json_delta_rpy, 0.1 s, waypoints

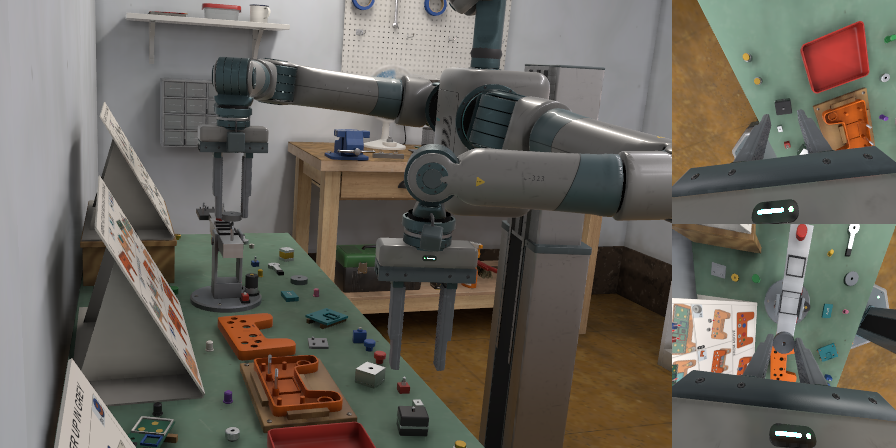R 567 139 205, 0 0 -100, -98 -21 0, 39. L 278 608 110, -1 -1 -100, 100 -1 -1, 51. Base. Camera 478 1505 503, -8 -97 -22, -100 7 6

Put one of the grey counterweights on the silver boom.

{"right": {"position": {"x": -0.6, "y": -0.4, "z": -0.1}, "rotation": {"roll": 0.6, "pitch": -0.2, "yaw": 0.1}, "grip": 0.00}, "left": {"position": {"x": -1.1, "y": 0.3, "z": -35.3}, "rotation": {"roll": 0.5, "pitch": -0.4, "yaw": -0.4}}}
